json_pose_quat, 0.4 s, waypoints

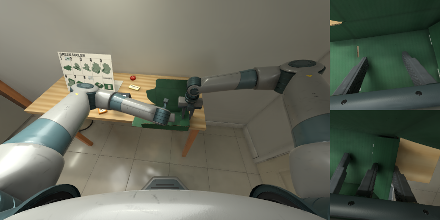R 535 -139 871, 0 0 -100, -8 -100 0, 33. L 550 4 839, 54 -4 -84, -8 -100 0, 80. Base. Head 0 52. Camera 128 -1 1469, 61 0 -79, 0 -100 0
{"right": {"position": [0.535, -0.139, 0.871], "rotation": [0.000, -0.999, 0.042, -0.001], "gripper": 0.033}, "left": {"position": [0.550, 0.004, 0.839], "rotation": [0.011, 0.959, -0.037, 0.280], "gripper": 0.080}, "base": [0.000, 0.000, 0.000], "head": [0.001, 0.907]}

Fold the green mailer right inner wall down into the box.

{"right": {"position": [0.535, -0.145, 0.861], "rotation": [0.002, -0.999, 0.043, -0.001], "gripper": 0.016}, "left": {"position": [0.550, 0.005, 0.829], "rotation": [0.011, 0.961, -0.040, 0.273]}, "head": [-0.001, 0.907]}
